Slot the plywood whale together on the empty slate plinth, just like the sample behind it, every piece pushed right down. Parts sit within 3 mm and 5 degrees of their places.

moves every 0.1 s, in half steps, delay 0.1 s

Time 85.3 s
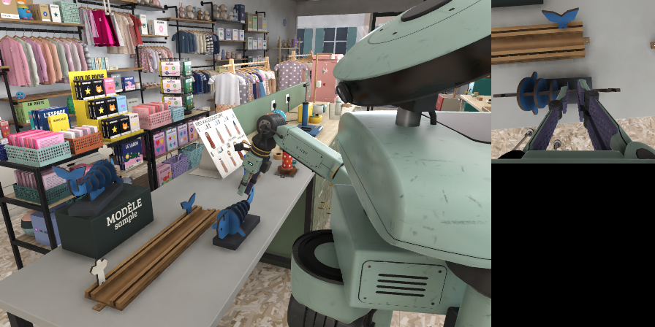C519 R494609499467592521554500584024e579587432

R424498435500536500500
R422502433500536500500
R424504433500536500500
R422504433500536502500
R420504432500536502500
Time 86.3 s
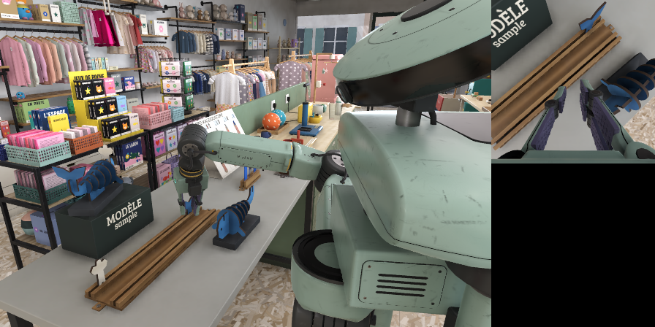C519 R453610463487591538595500533024e550570439

R420504432500536500500
R422504433500536500500
R422502433500538502500
R423502431500538502500e385492484
R422504433500536500500
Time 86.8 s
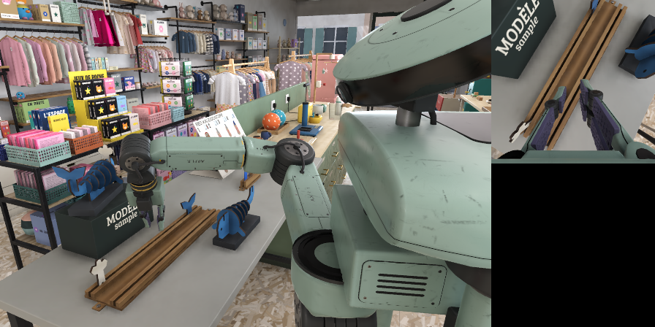C519 R432611445501591540600500499024e520564437

R421504430500536500500
R422504433500536500500
R429504438500532502500
R438502444502528502500
R450502455502524500500
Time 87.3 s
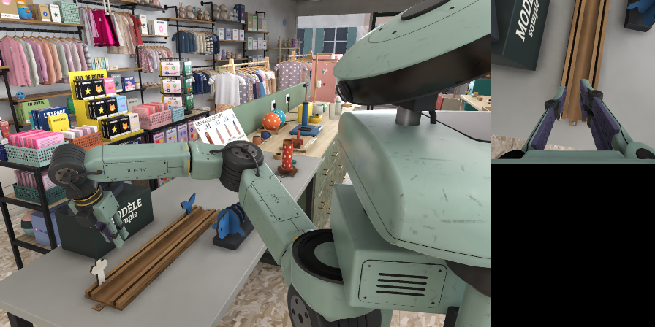C519 R413612428513592538595500468024e492565426

R464502468500516500500
R482502486500508502500
R495500495
hold
hold
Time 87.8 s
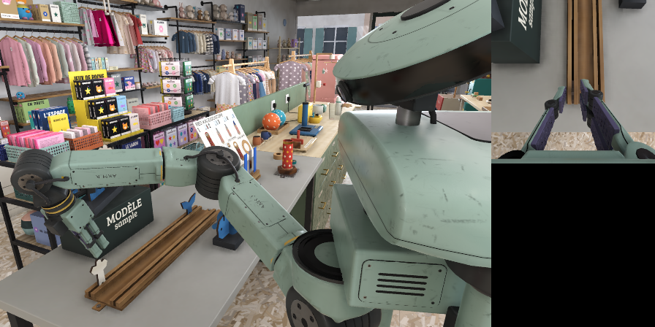C519 R408612423516591537592500460024e485565422

R498510498
R497522495
R497538495
R499548496
R498550498
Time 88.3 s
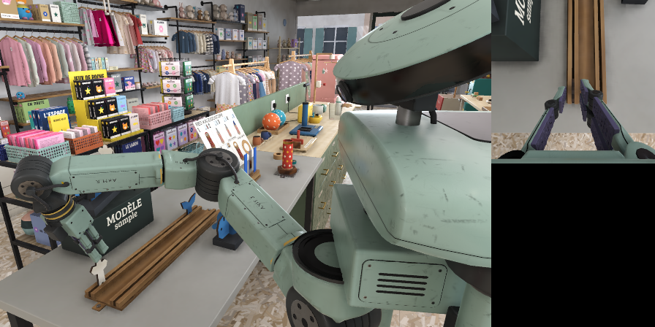C519 R407618423516591537592500461024e485568423

R500544500
R500532500
R500520500
hold
hold
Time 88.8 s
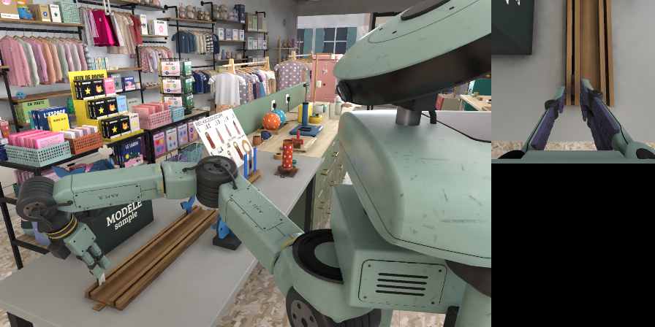C519 R407627422516591537592500461024e484572424

R500500500500500500476
hold
hold
hold
hold
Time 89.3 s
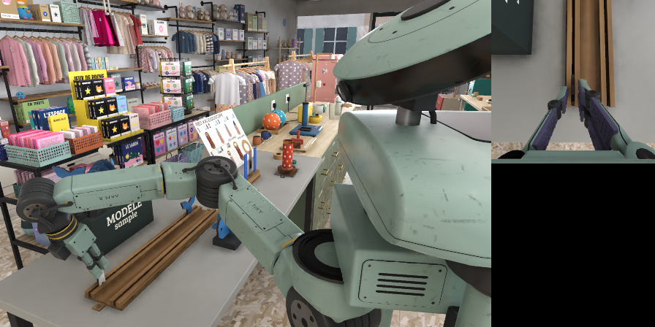C519 R407627422516591537592500461006e484572424

hold
hold
hold
hold
hold
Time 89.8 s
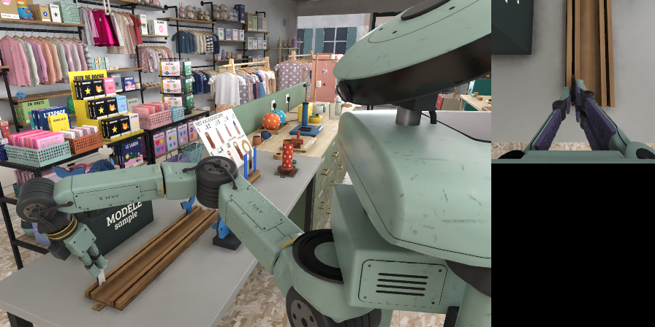C519 R407627422516591537592500461006e484572424

R500484500
R500466500
R504448501500498500500
R509438504500494500500
R520440512500488500500
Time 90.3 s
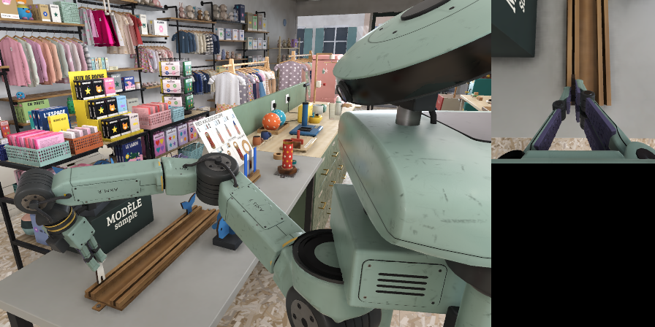C519 R408619423515591537592500462006e486567423

R534448522500482498500
R548462533500474498500
R559476539500468500500e582492540
R567484543498464500500e593498542
R569486543498462500500
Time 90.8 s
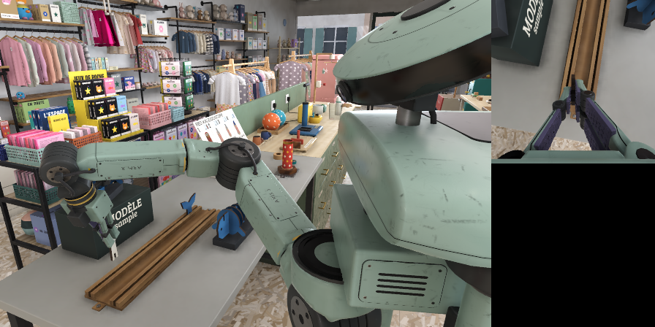C519 R419608430506591540599501483006e505562431

R567486543500462498500
R569486543500462498500
R565488542500462500500
R567488543498462500500
R567486541498464498500
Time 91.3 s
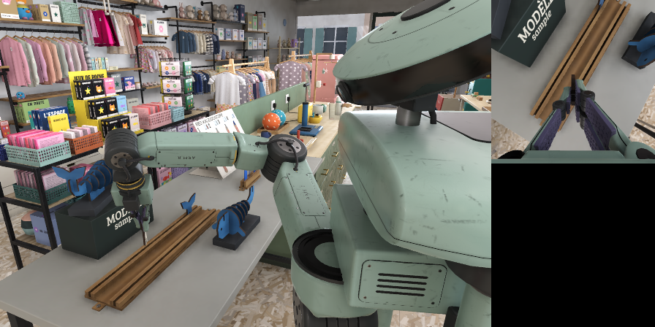C519 R437604441492591540598500519006e532564438

R569486543500464498500
R567488543500462500500
R569486543500462500500
R567486543500462500500
R569486543500462500500
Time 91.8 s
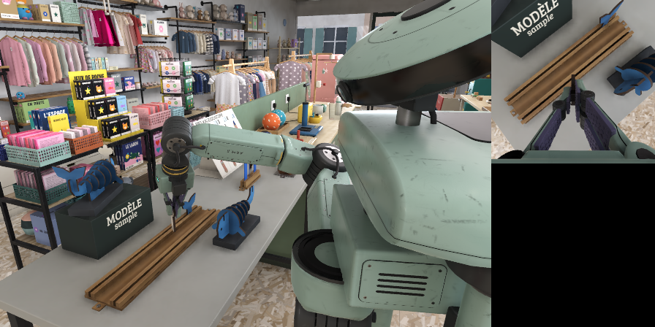C519 R455601453479591535586500551006e557571438

R569488543500462500500
R567488541500462498500
R567486541500462498500
R567486541500462498500
R563488540500464500500
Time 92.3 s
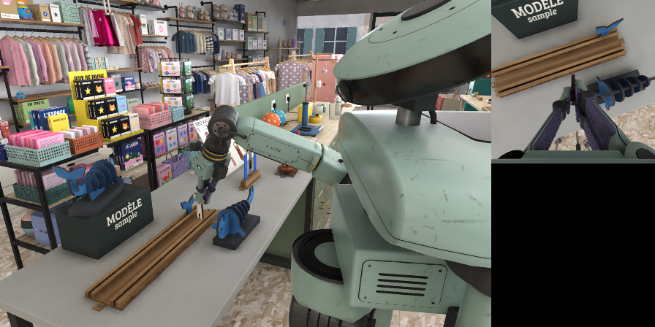C519 R473597464468591526563500578006e574581434

R558490537500468500500
R545492528500476498500
R533494519500482498500
R516498510500490500500
hold
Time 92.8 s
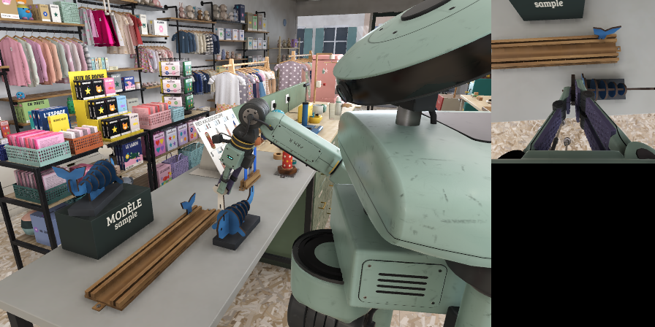C519 R486595471463591517542500591006e580586432

hold
hold
R498508500
R498520500
R500534498
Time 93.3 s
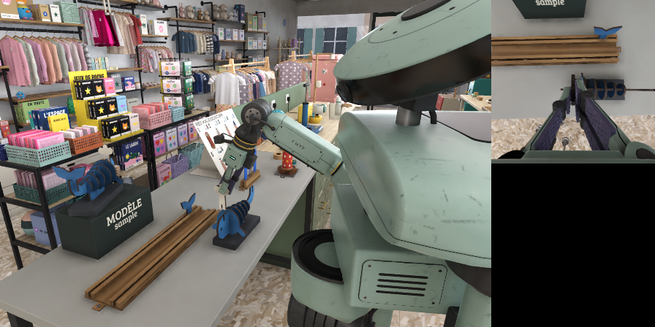C519 R486597471463591517542500591006e580587432

R500542498
R500540500
R500530500
R500520500
R500512500
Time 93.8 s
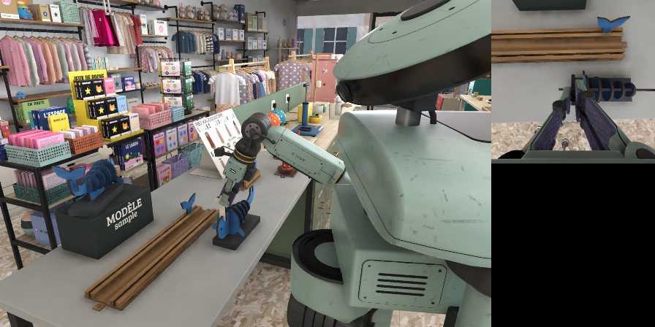C519 R486605471463591517542500591006e582592431

hold
hold
hold
R500504500
R500510500
R500514500
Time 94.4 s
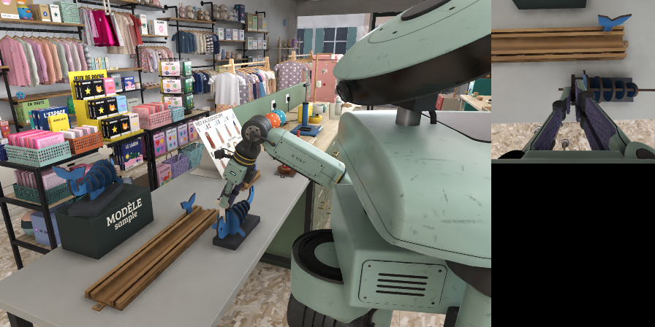C519 R486607471463591517542500591006e583593431

R500514500
R500510500
R500506500
hold
R502502500
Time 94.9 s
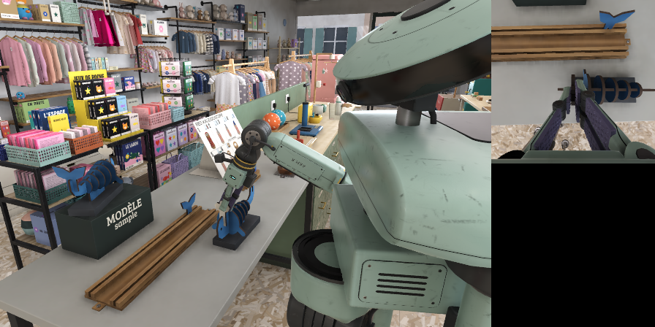C519 R486609471463591517542500591006e583595431

hold
hold
R500500500
R500500500500500498518
hold
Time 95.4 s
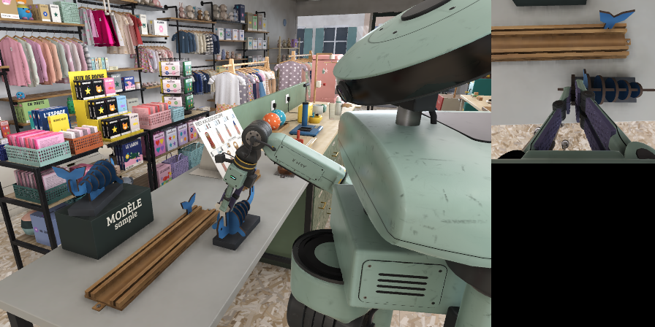C519 R486609471463591517542500591007e583595431

R500500500500500500500
hold
hold
hold
R498496500
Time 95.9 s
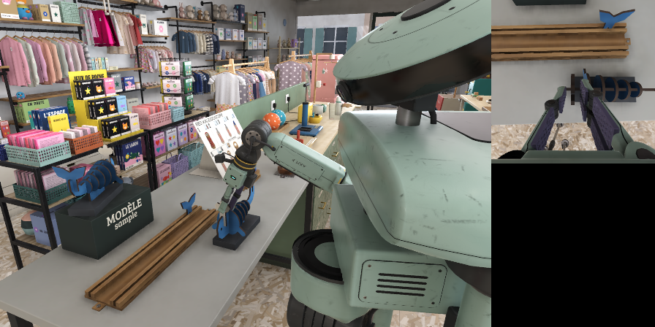C519 R486609471463591517542500591024e583595431

R500484500
R500470500e489486506
R500456502500502500500
R494448507500506500500
R493452513500514500500
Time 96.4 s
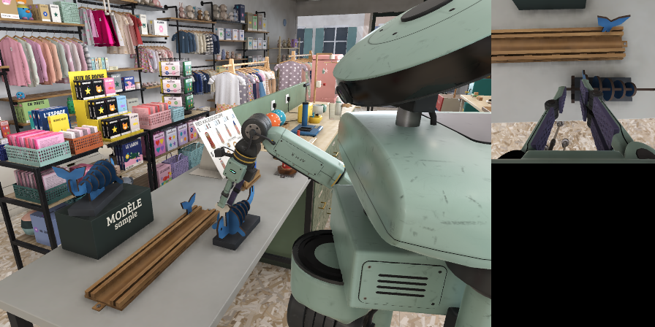C519 R486602471463591518543500590024e580590432

R492466519500522500500
R486484526500530500500
R483496531500534500500
R480504537502536500500
R480506537502538500500
